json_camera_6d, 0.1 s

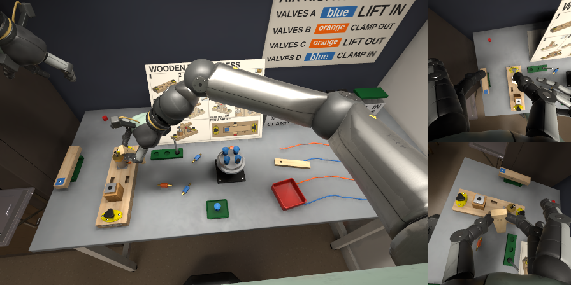R -244 19 587, -70 46 54, -32 -88 34, 20, tips 0 -20 144, 23 77 145, 0 18 146, -23 77 145. L -403 -173 534, -3 22 97, 99 13 0, 50, tips 0 35 145, 23 -99 132, 0 -33 146, -23 -102 129. Base. Camera 666, 0 -62 -79
{"right": {"position": [-0.244, 0.019, 0.587], "rotation": [-0.634, -0.067, -0.771, -0.319, -0.885, 0.340], "gripper": 0.020, "thumb": [0.000, -0.020, 0.144], "index": [0.023, 0.077, 0.145], "middle": [0.000, 0.018, 0.146], "ring": [-0.023, 0.077, 0.145]}, "left": {"position": [-0.403, -0.173, 0.534], "rotation": [0.127, -0.966, 0.223, 0.991, 0.131, 0.003], "gripper": 0.050, "thumb": [0.000, 0.035, 0.145], "index": [0.023, -0.099, 0.132], "middle": [0.000, -0.033, 0.146], "ring": [-0.023, -0.102, 0.129]}, "base": [0.000, 0.000, 0.000]}

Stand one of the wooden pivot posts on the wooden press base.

{"right": {"position": [-0.304, 0.029, 0.587], "rotation": [-0.663, -0.207, -0.719, -0.208, -0.872, 0.443], "gripper": 0.005, "thumb": [0.000, 0.005, 0.133], "index": [0.023, 0.078, 0.145], "middle": [0.000, -0.019, 0.126], "ring": [-0.023, 0.077, 0.145]}, "left": {"position": [-0.403, -0.173, 0.534], "rotation": [0.127, -0.966, 0.223, 0.991, 0.131, 0.004], "gripper": 0.050, "thumb": [0.000, 0.035, 0.145], "index": [0.023, -0.103, 0.129], "middle": [0.000, -0.034, 0.147], "ring": [-0.023, -0.102, 0.129]}, "base": [0.000, 0.000, 0.000]}
